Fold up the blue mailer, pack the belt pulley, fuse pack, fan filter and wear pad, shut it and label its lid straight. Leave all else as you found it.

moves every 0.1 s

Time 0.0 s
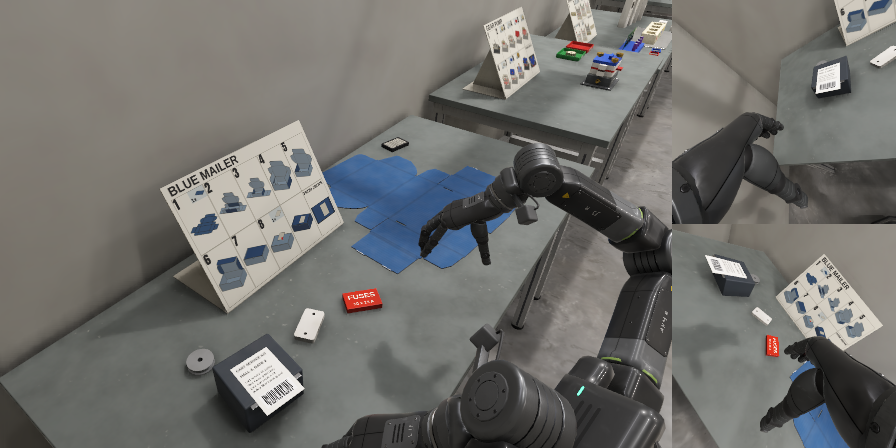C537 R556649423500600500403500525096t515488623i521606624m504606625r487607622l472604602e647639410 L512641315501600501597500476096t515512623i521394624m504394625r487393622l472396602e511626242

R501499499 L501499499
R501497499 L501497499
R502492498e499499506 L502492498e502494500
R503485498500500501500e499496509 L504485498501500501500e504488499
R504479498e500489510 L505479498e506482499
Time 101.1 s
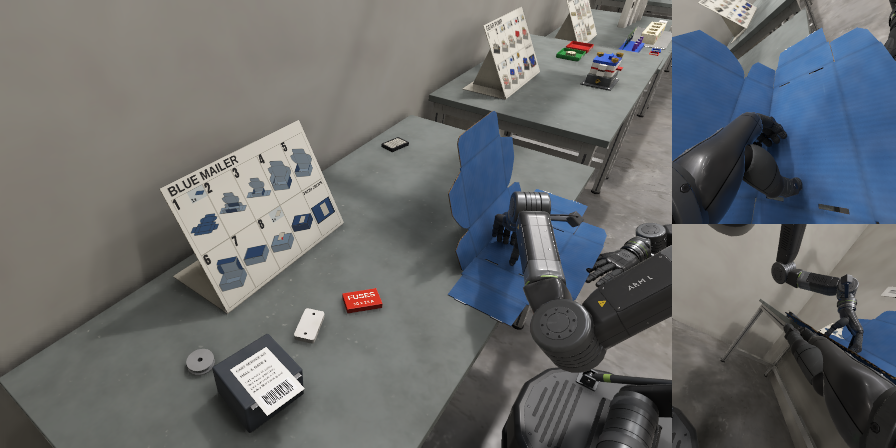C537 R670718465447578467433438459029t555604574i527644597m504653602r482645597l460623585e778665476 L610690475501600499477499403064t514494624i521415625m504415624r488412622l473412610e594653377

L499512498497500500500i499498501m500498502
Li499497501m500497502
L499513498t501500500
Li499496500m500496501
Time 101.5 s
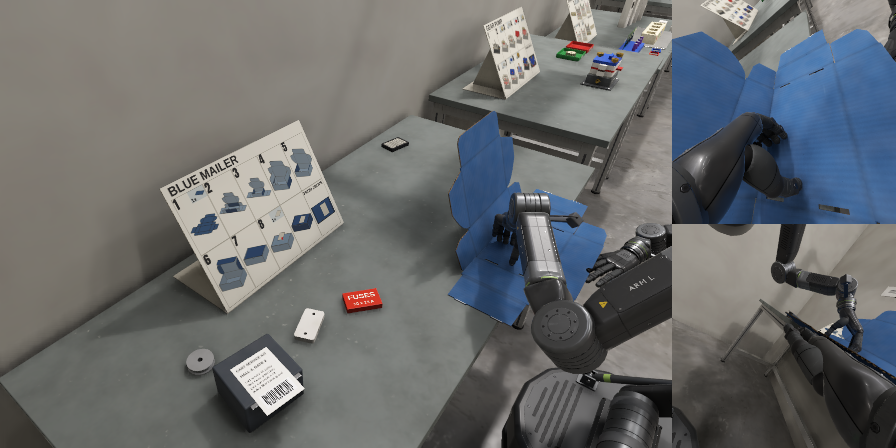C537 R670719465447578467433438459029t555604574i527644597m504653602r482645597l460623585e777665476 L610690475501600500477500403064t514494624i521415626m504415625r488412622l473412610e594653377

hold
Li499495500m500495501
hold
R499499501 Li499495500
R499497501 Lm500495502
R499493501 Lt501500501i499494500m500494502
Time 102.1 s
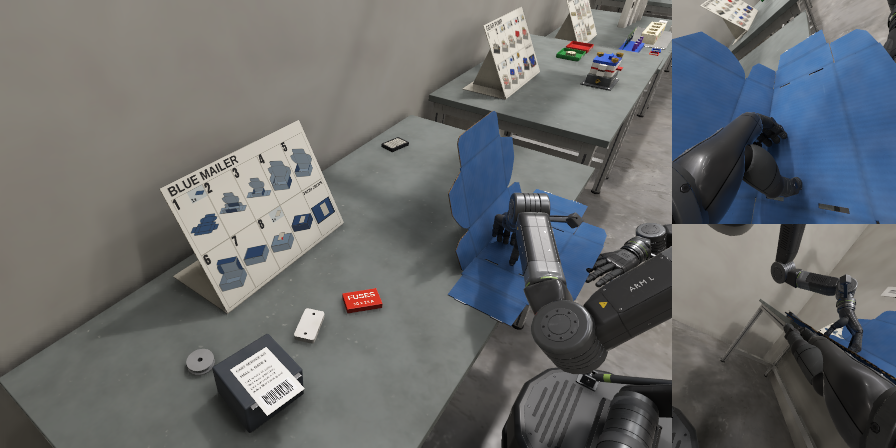C537 R670718465447578467433438459029t555604574i527644597m504653602r482645597l460623585e777665477 L610690475501600500477500403064t515493624i521414625m504414625r488412622l473412610e594653377

R500489501501500499500
R500485501501501498500
R501483500501501498500 L500513499m500494502
R502482500501500498500
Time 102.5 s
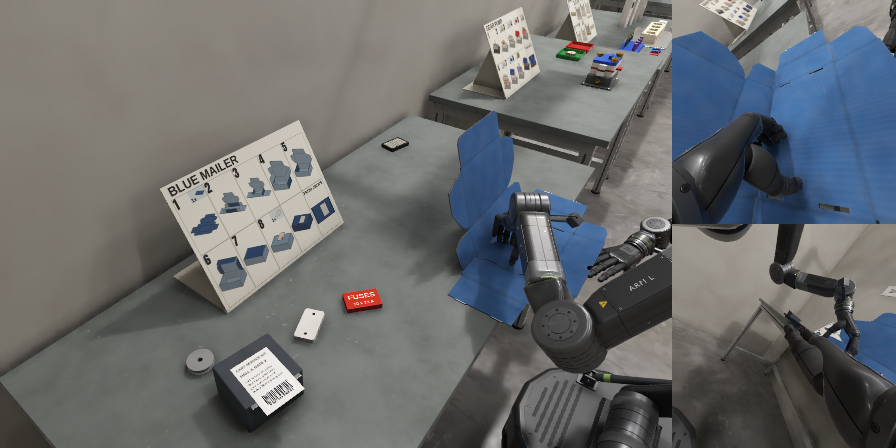C537 R670713465448580469432439459029t555604574i527644597m504653602r482644598l460623585e780663478 L610690475501600499477500403064t515493625i521413626m504414625r488412622l473412610e594653377

R501482500501500497500 Lt501501500m500493502
R499481502502501497500 Li499494500
R498481503502501497500 L500512498
R497481505503501497500 Lm500492502
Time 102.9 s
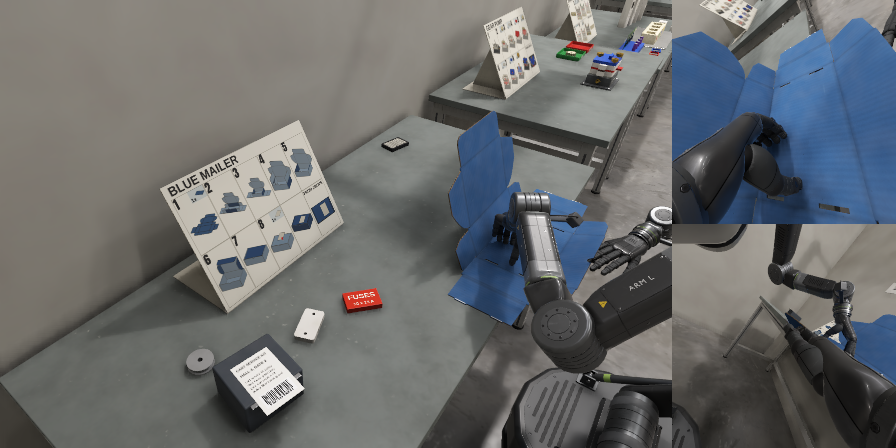C537 R671707465452583471429444459029t555604574i527644597m504653602r482645598l460621587e783661482 L610690475501600500477500403064t515493625i521413626m504414625r488412622l473412610e594653377

R496481506503501497500r500501499 Lt501501499
R495481506503501497500
R494482506503501496500l499503497 L500513498t501501499i500500499m499491501
R492483507503501496500l499505494 Lt501501500i501501499
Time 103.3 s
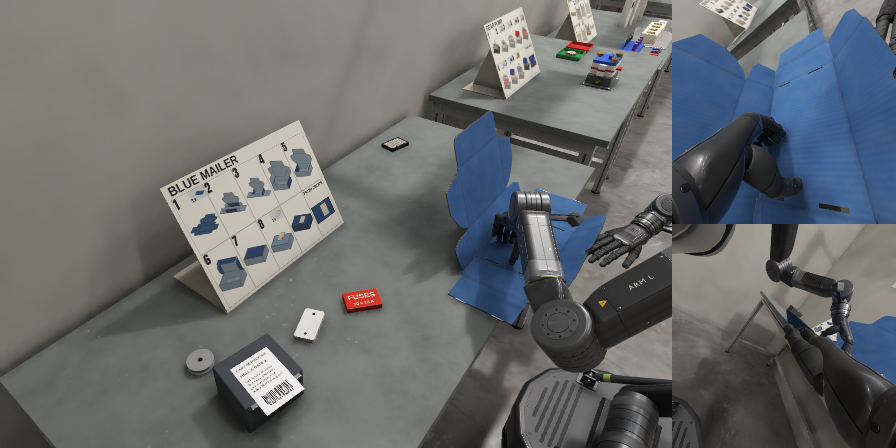C537 R670700467456586474425449458029t555604574i527644597m504653602r482645597l461618590e783660484 L610689475500600499477499403067t515493624i520409626m504414625r488412622l473412610e594653377

R490484509503501497500r500499500l498506492 L500513498i501502499
R489486510503501497500l497508489 Li501503500m499491502
R489488510503501497500l497507491 Li501503500
R488490511503502497500l496507490 Li500504501
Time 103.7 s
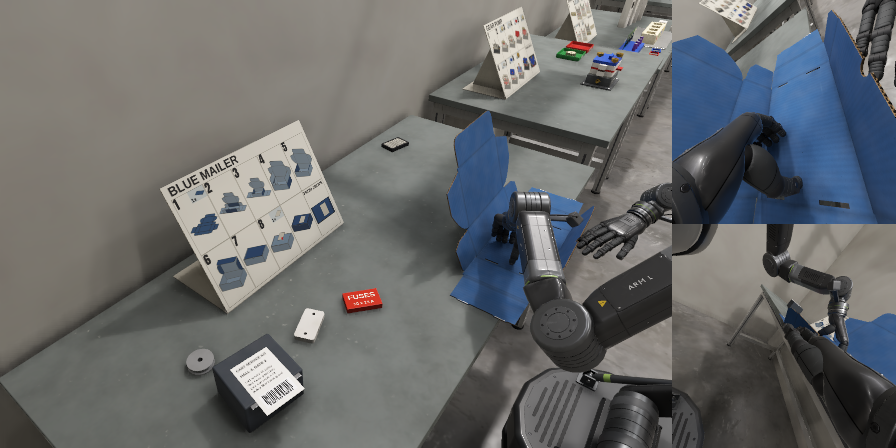C537 R667695470461589478422455457029t555604574i527644597m504653602r482644597l462621588e779663485 L610690476500600499478499403067t516493624i521410625m503412624r488412622l473412610e594653377

R487492512502502497500 L501513497t499503501m500492503
R487495512502502496500l495504492 Li500504501m501493503
R488497513502502496500r500500501l495504492
R488498513502502497500l495503493e486510501 Lt499503500i500503500
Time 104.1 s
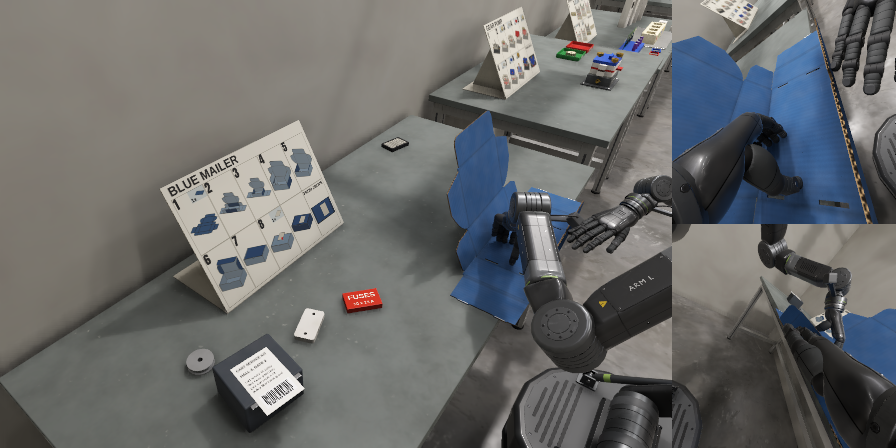C537 R663693474465592481419460457029t555604574i527644597m504653602r482644597l462623586e773668487 L610690476500600500478500403065t516493625i521412625m503412625r488412622l473412610e594653377

R489501513501502497500l494503493 Li500503500
R489503513501502497500l495500497
R490504511501502497500l494501494 Lt498503499m502493502
R492504509l494500496
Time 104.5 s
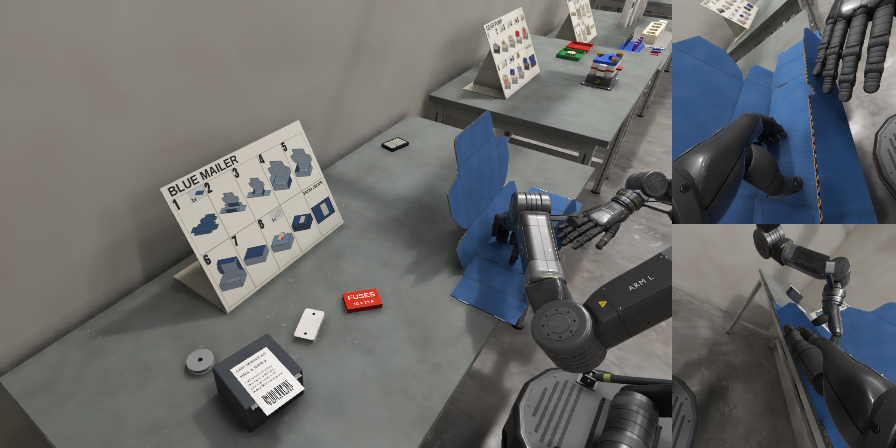C537 R659693479468593485417464457029t555604574i527644597m504653602r482644598l461625583e768671489 L610690476500600500478500402065t516493625i521414625m503412625r488412622l473412610e594653377

R495504506500502498500r500500499l494501494 Lt498504499
Rl495502494
R499502502499501499500l496501496 Lt499501500
Rr500501500l497500499
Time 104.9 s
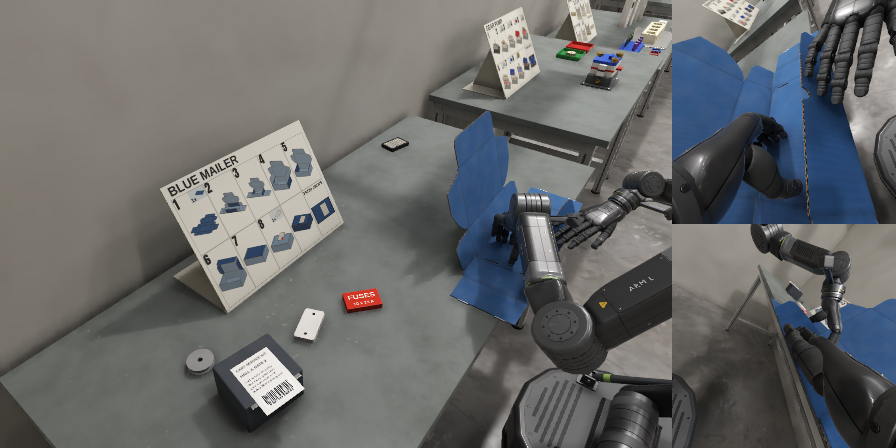C537 R658694480468594485416465458029t555604574i527644597m504653602r482644597l458626576e767671489 L610690476500600501478501402068t515496624i521413625m504412625r488412622l473412610e594653377

Rl498500501 Li499501500
Rl498499503 Lt500499500
Rl499499503
Rl499498503
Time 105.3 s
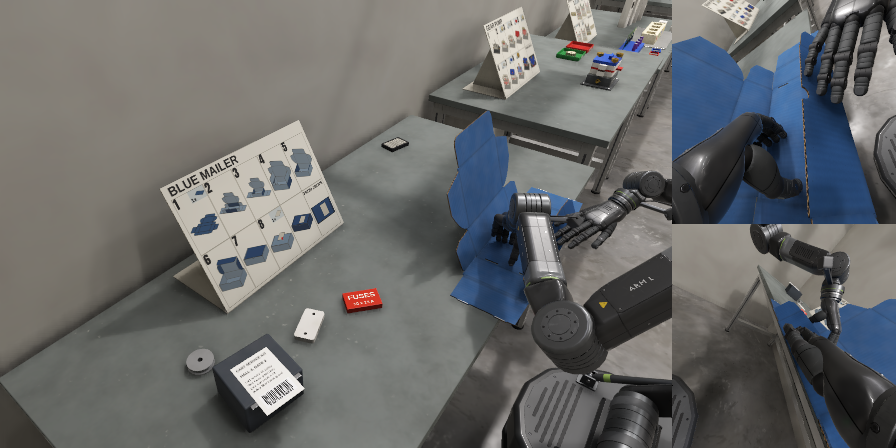C537 R658694480468594485416465458029t555604574i527644597m504653602r482645598l458627578e767671489 L610690476500600500478501402068t515495624i521413625m504412625r488412622l473412610e594653377

Rl499498503 Lt500498500
Rl500498504
Rl500498505 Lm502494503
Rl500497505 Lt500498501
Lt500497501m502495503
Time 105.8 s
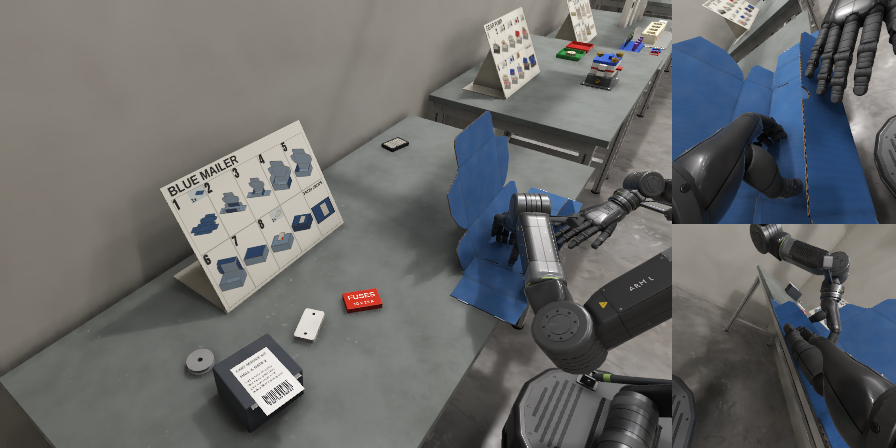C537 R658694480468594485416465458029t555604574i527644597m504653602r482645598l459626581e767671489 L610690476500600501478501402067t515495624i521414625m504412625r488412622l473412610e594653377

Rl500496505
Rl500496506 Lt500497500i500499500
hold
Rl500495506
Rl500494506 Lt500497500
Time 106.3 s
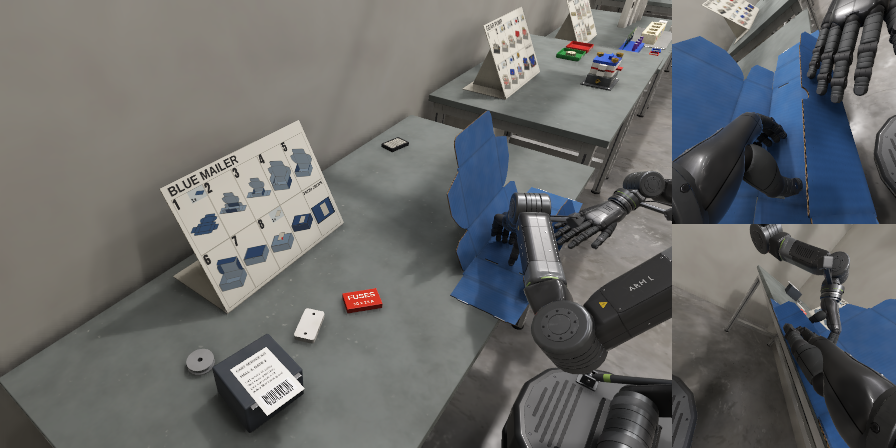C537 R658694480468593485416465458029t555604574i527644597m504653602r482645598l460624584e767671489 L609690476500600500478500402067t515494624i521413625m504412625r488412622l473412610e594653377

Rl500494506 Lm501496502
Rl499497503
Rl499498502
Lt500496500
Lm501497502
Rl498498501
Rl498499501 Li501500500
hold
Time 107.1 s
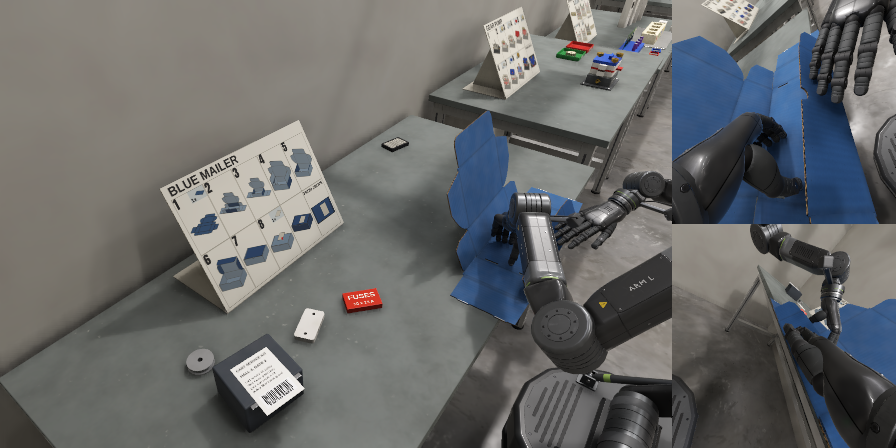C537 R658694480468594485416465458029t555604574i527644597m504653602r482645598l461622586e767671489 L609690475500600500478500402067t515494624i521413625m504412625r488412622l473412610e594653377

Rl498498502 Lm501498502
Rl498499501
Lt501496500
hold
Rl498499500 Li500499500
Lm500499502
Rl498500500
Rl498499502
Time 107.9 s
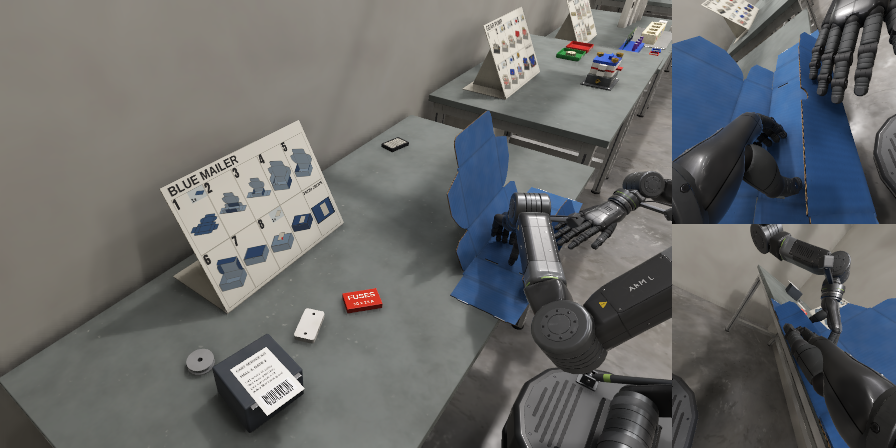C537 R658694480468594485416465458029t555604574i527644597m504653602r482645598l461622585e767671489 L610690476500600500478500402066t515493624i521413625m504412625r488412622l473412610e594653377

hold
Rl497499500
Rl497500499
R500500502 Lm501500502
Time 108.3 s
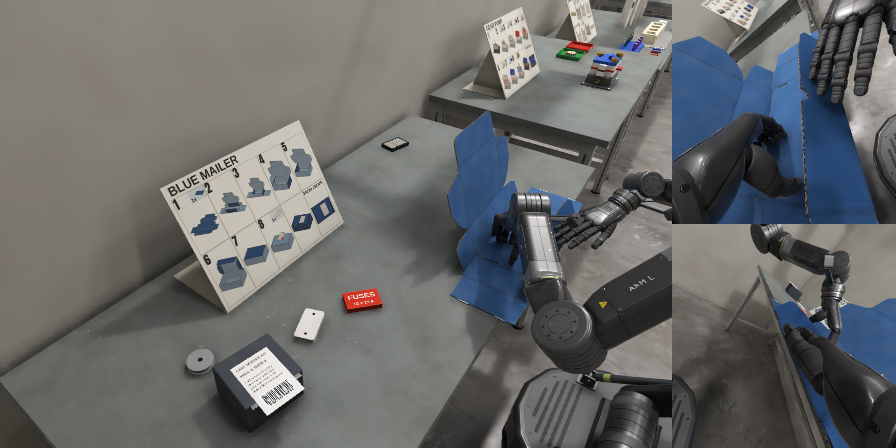C537 R658694480468594485416465458029t555604574i527644597m504653602r482645598l460622586e767671489 L610690476500600500478500403066t515493624i521413625m504412625r488412622l473412610e594653377

R505498504499499500500
R511496506498498501500
R517496507498496501500
R521498506498497501500l498499501
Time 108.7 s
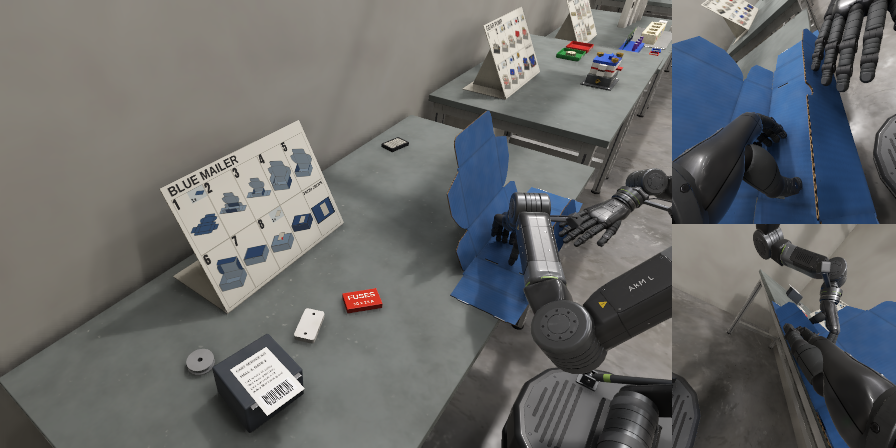C537 R662693481467593483417463457029t555604574i527644597m504653602r482645598l460623585e772668492 L610690476500600500478500403066t515493624i521413625m504412625r488412622l473412610e594653377

R523501504498498502500e526480501
R523504502498500502500l499499501e527479495
R523505502498500502500e525478494 Lm501501502
R522507502
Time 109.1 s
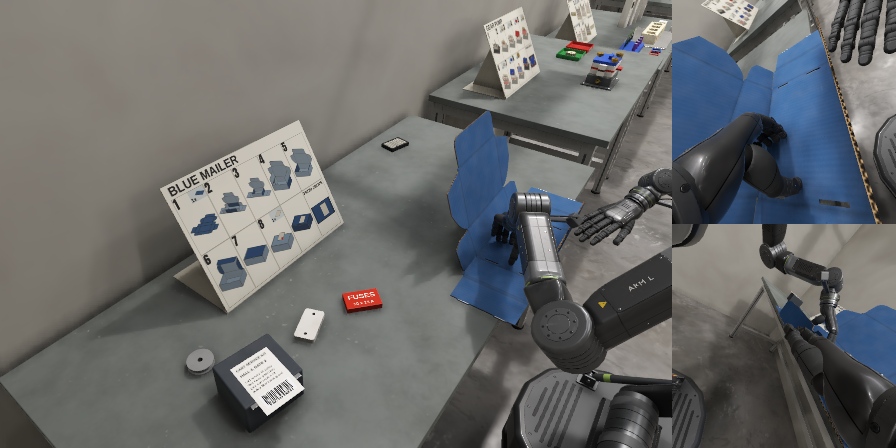C537 R672694482465591480420459456029t555604574i527644597m504653602r482645598l459622586e782659491 L610690476500600500478500403066t515493624i521413625m504412625r488412622l473412610e594653377

R521510503499500501500l500500499
R521510505499500501500l501500499
R520508507l501501499 Li500498500
R520506510l501501500
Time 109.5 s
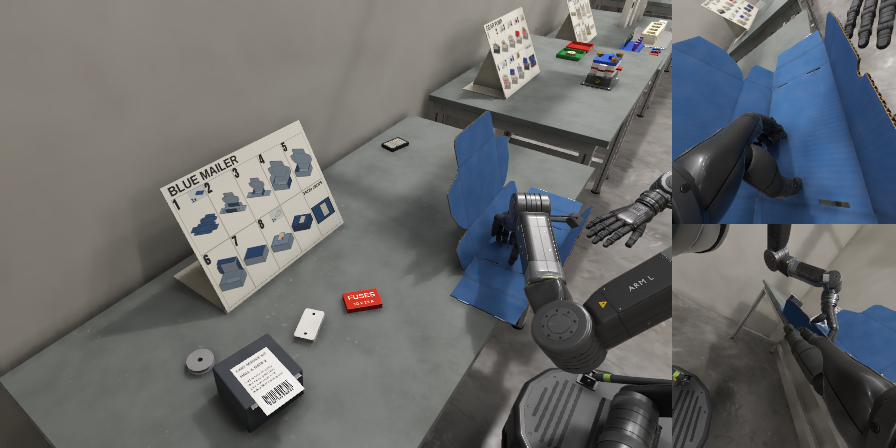C537 R681697483463591479421457456029t555604574i527644597m504653602r482645598l459622585e790651490 L610690476500600500478500403065t515493624i521413625m504412625r488412622l473412610e594653377

R520504512 Lm501501503
R518503513
R514502512
R508501509 Li500501500
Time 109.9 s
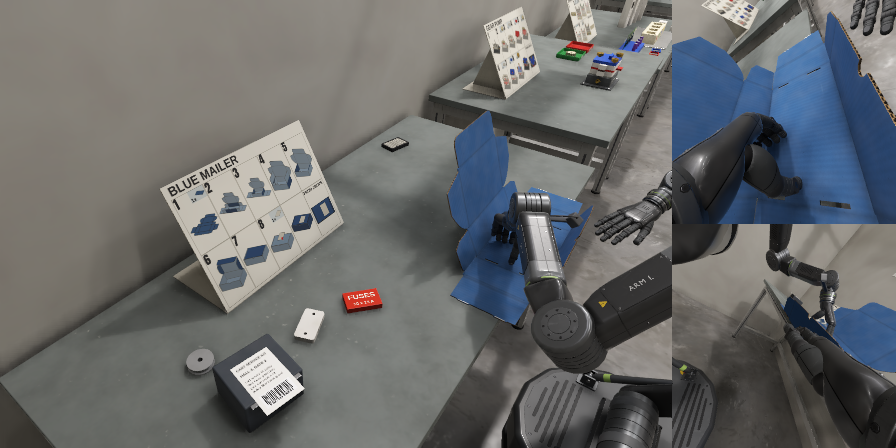C537 R689699488463590479421457456029t555604574i527644597m504653602r482645598l460623585e794645489 L610690476500600500478500403065t515493624i521412625m504413625r488412622l473412610e594653377

hold
R500500501 Lt500498501
hold
Lm501499502
Rm500494506r501496504l501498503 Lt500499500
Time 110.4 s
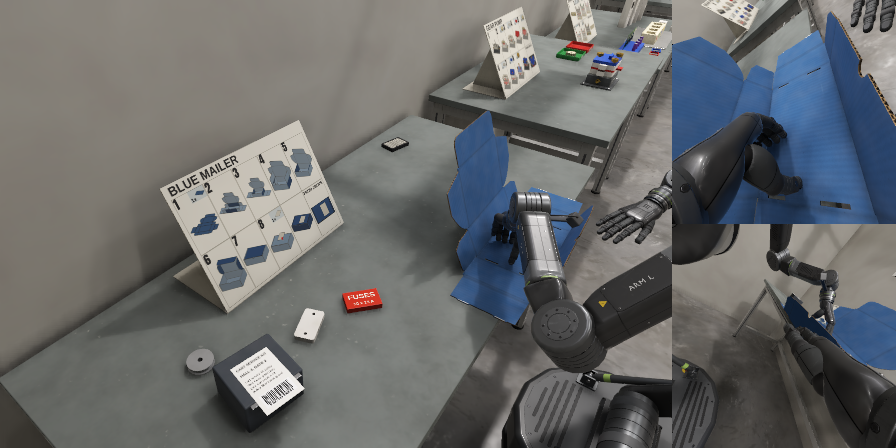C537 R690699489463591479421458456029t555604574i527644597m504653602r482645598l460623585e794644489 L610689476500600500478500402064t515492625i521413625m504413626r488412622l473412610e594653377

Rm500483515r503487513l504493508
Rm499483514r504484514l505494507
Rm499482513r502483513l503492508
Rm499481511r500482511l499486511 Lt500500499
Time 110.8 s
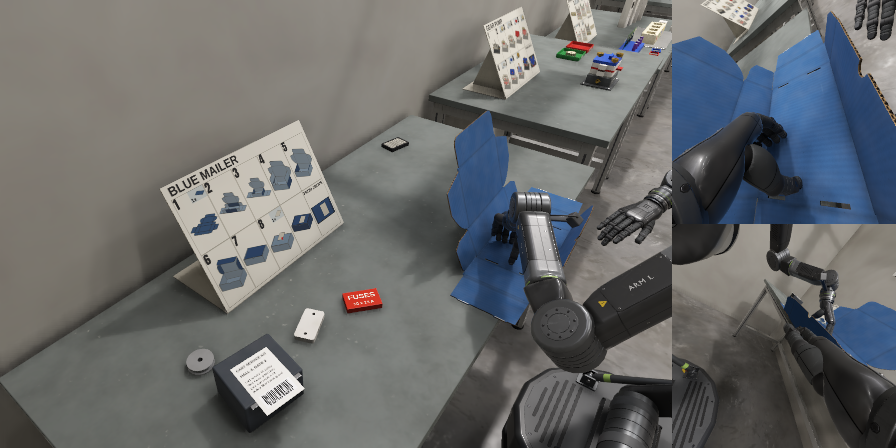C537 R690699489463591479421458456019t555604574i527644597m503633619r486627614l464615594e794644489 L610690476500600500478500402064t515492625i521413625m504413625r488412622l473412610e594653377

Rm498480509r497481510l492484510
Rm498480508r495480508l493483509 Lm501498502
Rm500479506r497480506l494482507
Rm502479504r500480505l499483506 L501513496m501498502
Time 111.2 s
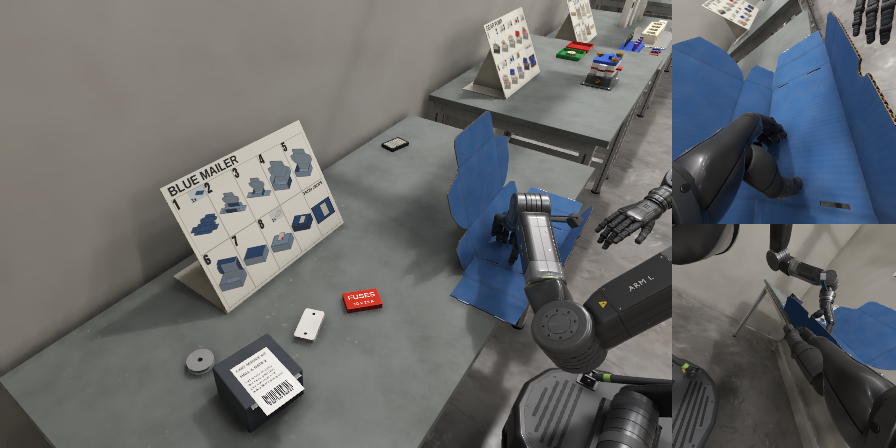C537 R690699489463591479421458456006t556604574i527644597m502606629r481602624l456593606e794644489 L610690476500600501478501402065t515493624i521413625m504413625r488412622l473412610e594654377

Rm502479503r502480503l501483504 Lt500500501
Rm501479501r502480501l504484503
Rm501479499r503480500l505484502 Lt500501501
Rm501480497r503480498l506484500
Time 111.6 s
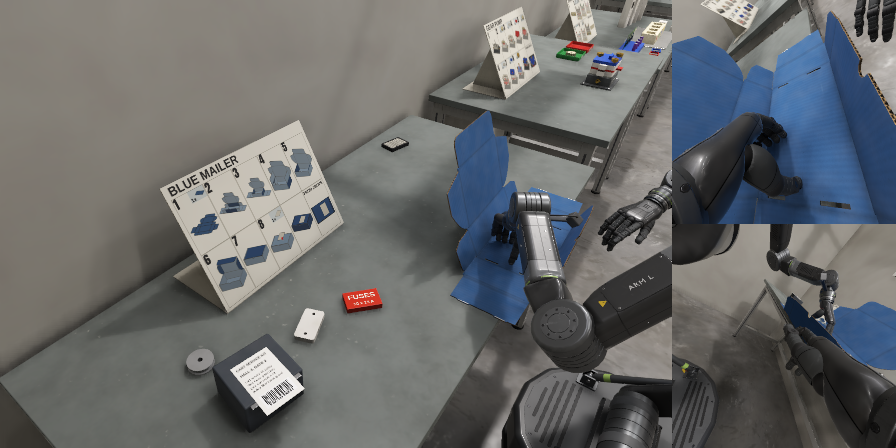C537 R690699489463591479421458456000t556604574i527644597m504579630r485577626l459572611e794644489 L610690476500600500478500402064t515492625i521413625m504413625r488412622l473412610e594653377

Rm501480496r503481496l506485499
Rm500481494r502481495l507486498 L501510497t500507500i500495500m501492502r500495500l500494498
Rm500481493r502482493l506486496 L501504498495499499500t500514499i500488500m501484501r500489500l500490496
Rm500482491r502483492l505487495 L501496499494498499500t500521497i500482499m501476500r500485500l500490496
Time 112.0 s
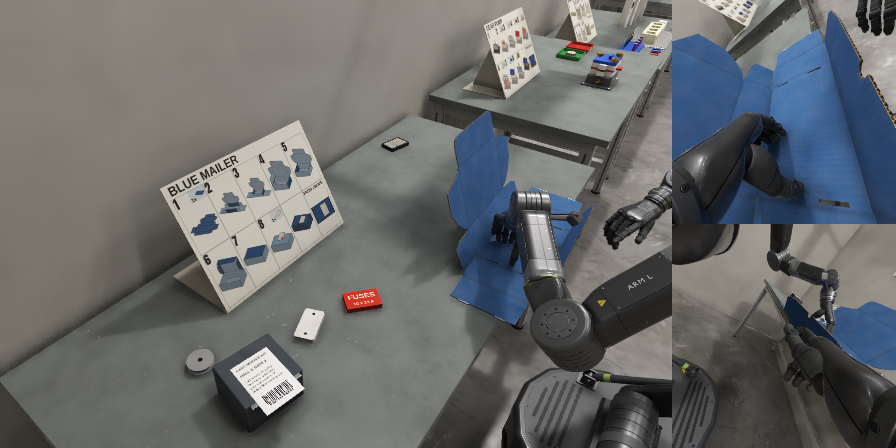C537 R690699489463591479421458456000t555604574i527644597m505555623r488553619l467553607e794644489 L610689475500600498479498402080t515501625i521404626m504409626r488405622l473405607e594653378

Rm500483490r503484491l504487494 L500485502494496499500t500515498i500487499m501471498r500485500l500489495
Rm500484489r502485489l504488493 L500476503495495500500t500508499i500493499m500479497r500491500l499492496
Rm501486488r502486488l504489492 L500472503496494500500t500501500m499499499l499494497
Rm500487487r502487487l505489491 L501477501496493500500m499508501
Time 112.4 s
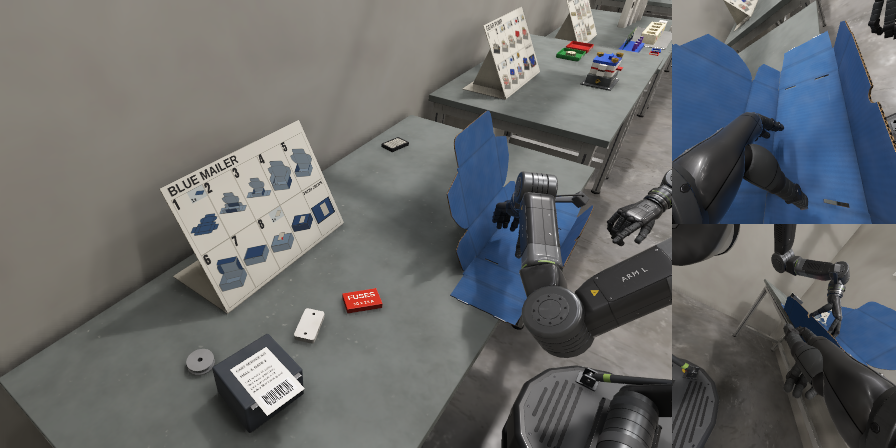C537 R690699489463591479421458456000t555604574i527644597m505536609r490534605l474538598e795644489 L610680476501600491486492401096t515513623i521396625m504386624r487393622l472396603e592651382

Rm500488486r502488487l506490490 L500481500495490499500m499510501
Rm500492488r501491487l504490489 L502484497495487499500m500505501
Rm500496491r501495490l502493491 L505486494495485500500
Rm500499493r500498492l501496493 L508488491496485500500
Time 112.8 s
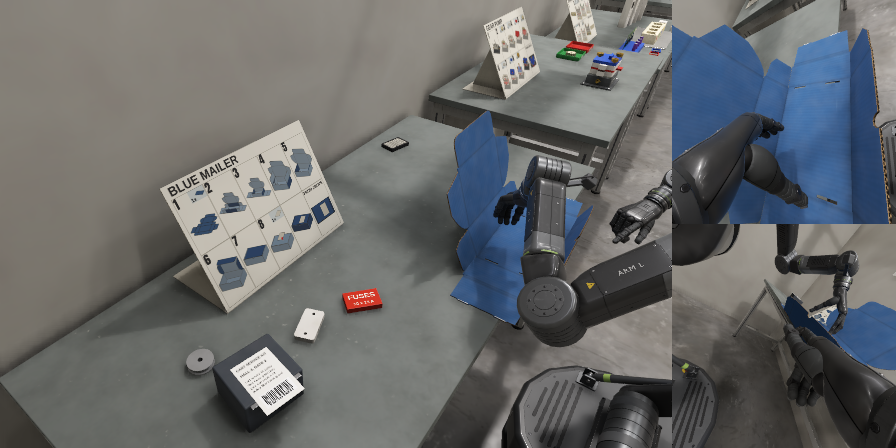C537 R690699489463591479421458456000t556604574i527644597m505526595r492523590l478527586e795644489 L612674474503599486504485401096t515512623i521396625m504393625r487393622l472396602e590649387

Rm500500494r500499493l501498494 L510489489495484499500
Rm500501494r500500494l501499494 L512491488495484499500
Rm500501494r500501494l500499495 L512494489495484499500
Rm500501494r500501495l500500495 L510497491496484499500
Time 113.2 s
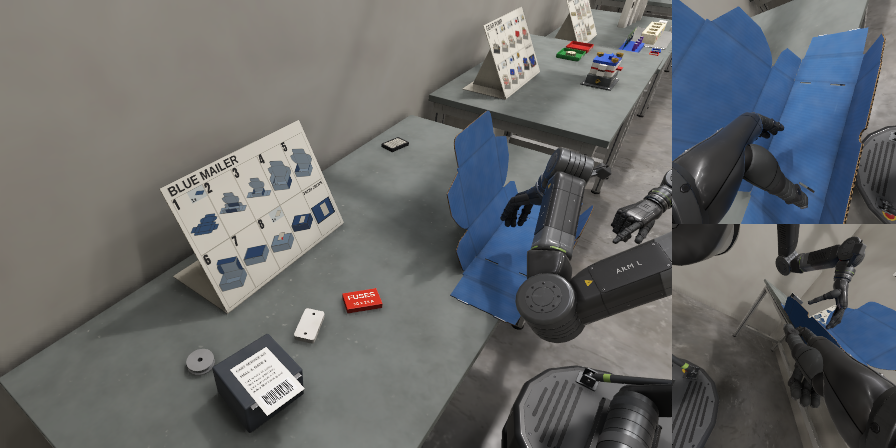C537 R690699489463591479421458456000t555604574i527644597m505527587r492523582l479525579e795644489 L617671469508598481526479406096t515512623i521396625m504394625r487393622l472396602e591650389

Rm500501494r500501495l500500495 L509499492496483499500
Rm500502494r500501495l500501495 L508500494496483499500e502502509
Rm500502495r500502495l500501495 L508500495497483499500e498497509
Rm500502495r500502495l500501495 L507500495497484498500e495492508
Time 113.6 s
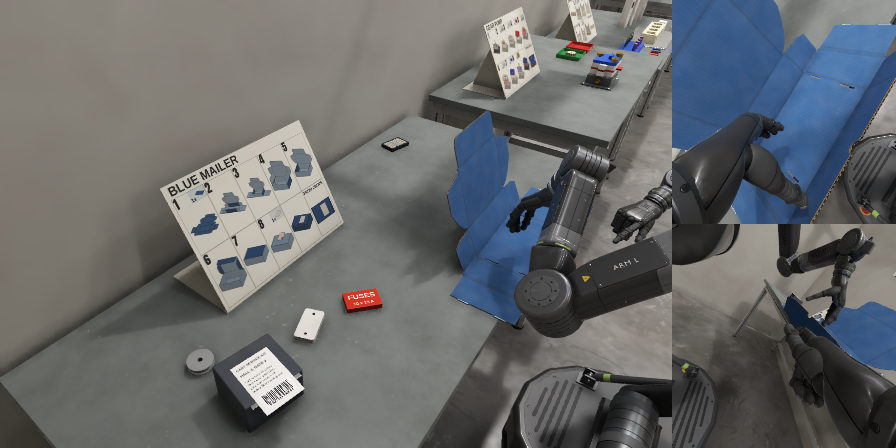C537 R690699489463591479421458456000t555604574i527644597m505529579r492525576l479526572e795644489 L621671467515597480547475415096t515512623i521396625m504394625r487393622l472396602e592651392

Rm500502495r500502495l500501495 L507500495497484498500e494491508
Rm500503495r499502495l500502495 L506500496498485498500e495491508
Rm500503495r499502495l500502495 L505501498498488499500e496493507
Rm500503495r499503495l500502496 L503501498498492499500e498496505
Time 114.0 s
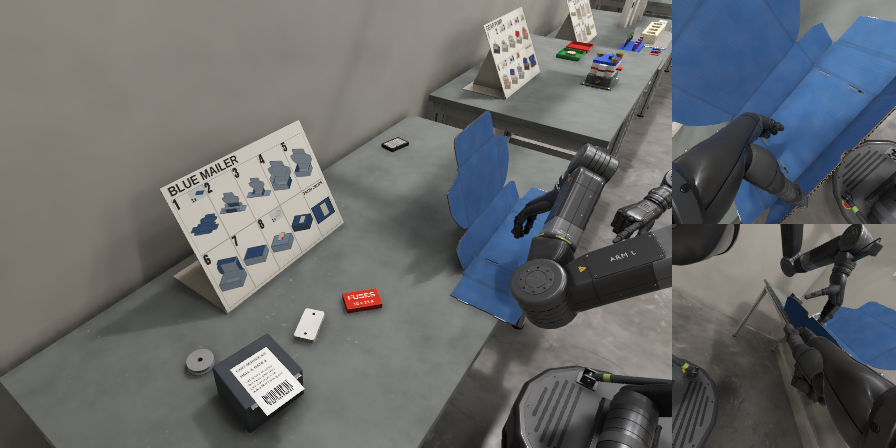C537 R690699489463591479421458456000t555604574i527644597m505532573r491528569l478528566e795644489 L624671465520596480561472426096t515512623i521396625m504394625r487393622l472396602e590648395

Rm500503495r500503496l500502496 Le499497503
Rm500503496r500503496l500502496
Rm500504496r500503496l499503496 L499500500500500500500
Rm500504496r500504496l499503496
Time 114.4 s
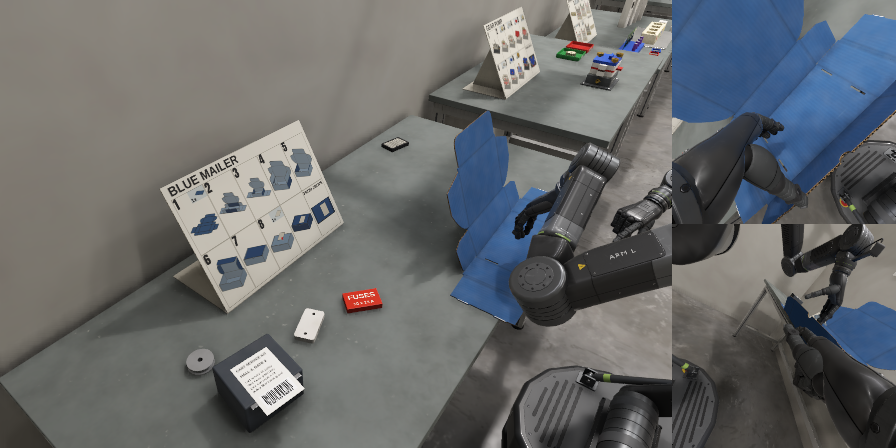C537 R690699489463591479421458456000t556604574i527644597m505537567r491532564l478531561e794644489 L624671465521596480563471428096t515512623i521396625m504394625r487393622l472396602e589647396

Rm500504496r500504496l499503496 Lt500504499
Rr499504497l499503496 Lt499513494
Rr499504497l499503496 Lt499514494
Rl499503497
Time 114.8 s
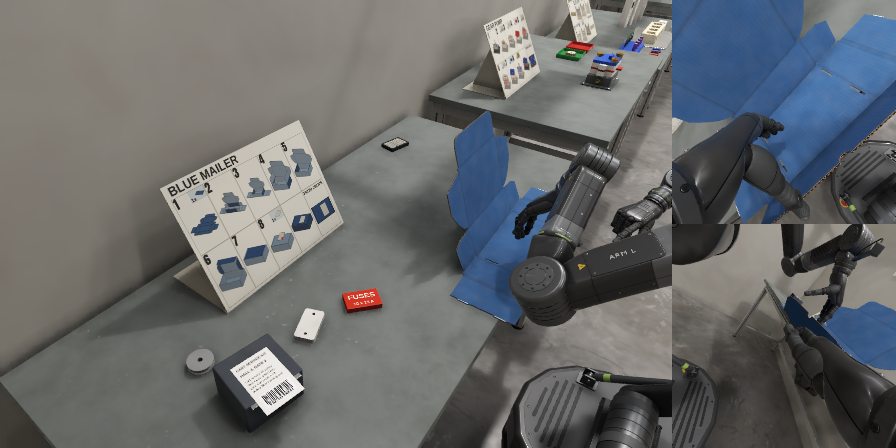C537 R690699489463591479421458456000t556604574i527644597m505540564r490537559l476535556e794644489 L624671465521596480563471428096t514524618i521396625m504394625r487393622l472396602e589647396

hold
hold
hold
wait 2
Lt499502499
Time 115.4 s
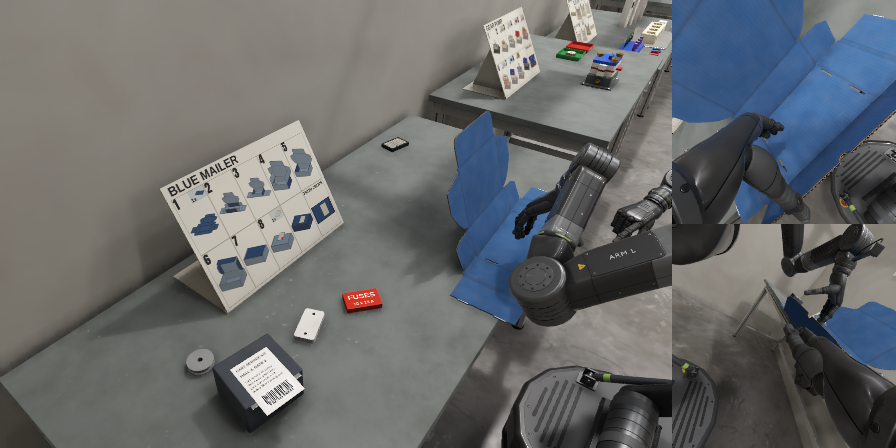C537 R690699489463591479421458456000t555604574i527644597m505540564r490538559l476537554e795644489 L624671465521596480563471428096t514523618i521396625m504394625r487393622l472396602e589647396

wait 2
L500502499
L502505497e497496497
L505509495501500501500e494492495
L506511494e493490495
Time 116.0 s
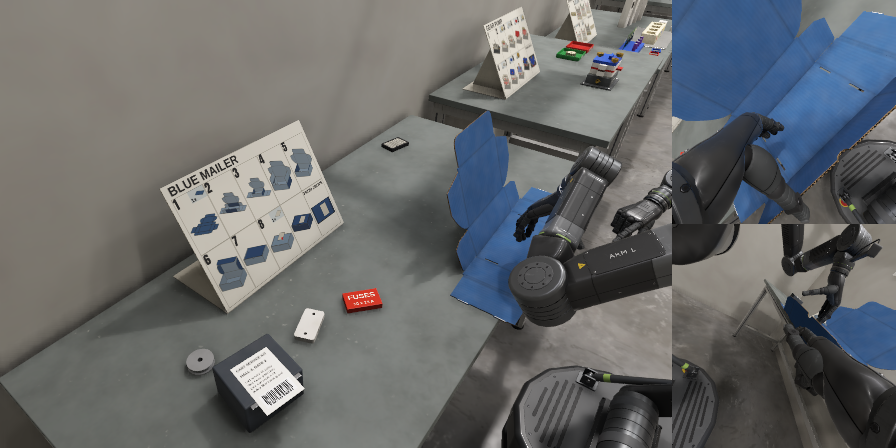C537 R690699489463591479421458456000t555604574i527644597m505540564r490538559l476537554e794644489 L625673464520596480563472428096t514524618i521396625m504394625r487393622l472396602e588646395

L506513495501500501500e496494496
L504513496500500501500e498497496
L503514498500500501500e501501496
L501514499e502504495
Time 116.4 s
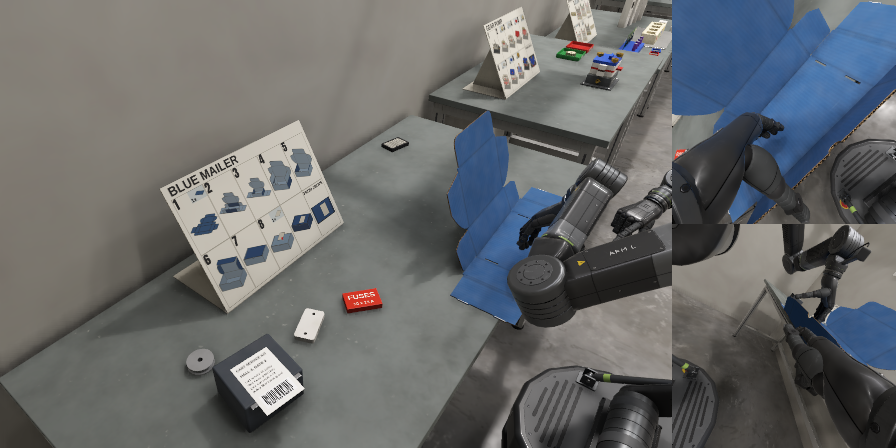C537 R690699489463591479421458456000t556604574i527644597m505540564r490538559l476537554e795644489 L628678463518596481563473428096t514525618i521396625m504394625r487393622l472396602e587644393

L500516499
L498515499
L498513500
L499509500
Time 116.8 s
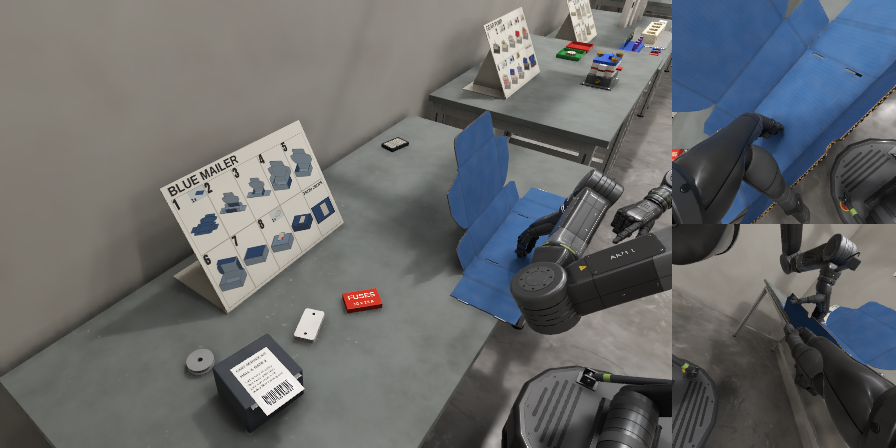C537 R690699489463591479421458456000t555604574i527644597m505540564r490538559l476537554e794644489 L628684463518596481564473428096t514525618i521396625m504394625r487393622l472396602e588646391

L499507500
L499505500t500502499
L498504500t500502499
L499505500t500503498
